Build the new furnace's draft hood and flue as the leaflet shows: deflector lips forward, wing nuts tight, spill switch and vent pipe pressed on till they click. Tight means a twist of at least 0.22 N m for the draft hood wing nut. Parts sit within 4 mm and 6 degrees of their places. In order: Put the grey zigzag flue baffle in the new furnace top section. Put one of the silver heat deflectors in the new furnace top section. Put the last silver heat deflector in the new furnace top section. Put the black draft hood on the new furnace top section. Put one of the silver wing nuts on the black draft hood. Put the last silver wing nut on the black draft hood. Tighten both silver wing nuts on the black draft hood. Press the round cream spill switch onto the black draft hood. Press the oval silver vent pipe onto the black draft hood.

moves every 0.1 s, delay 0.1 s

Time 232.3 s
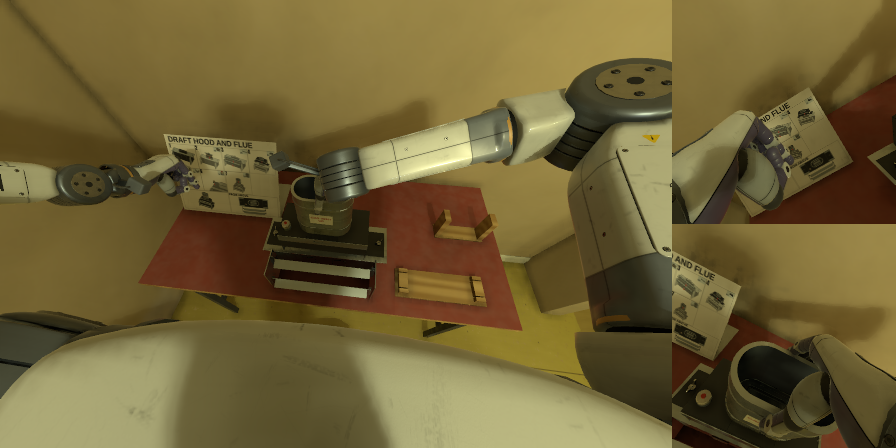C557 R488608337476597506512497599079t515499625i521592625m504593626r488593622l472602603e577540310 L404611347522595523484526405000t521456580i517452625m506456574r490460566l478461559e367515260

Rt502542498i500475499m500488499r500494500l500499501
hold
hold
hold
R500505500
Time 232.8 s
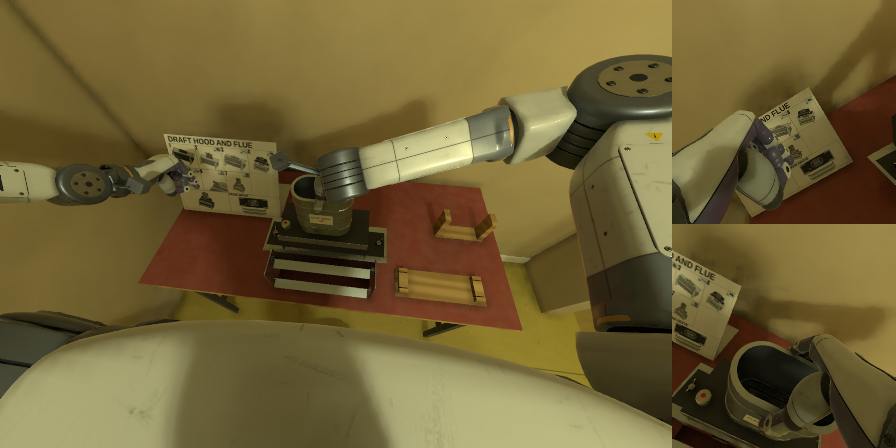C557 R488609337476597505511497599079t517499625i521593625m504593626r488593621l472603603e577540310 L404612347522595523484526405000t521456580i517452625m506456574r490460566l478461559e367515261

R500500500
R500498500
R500497500
hold
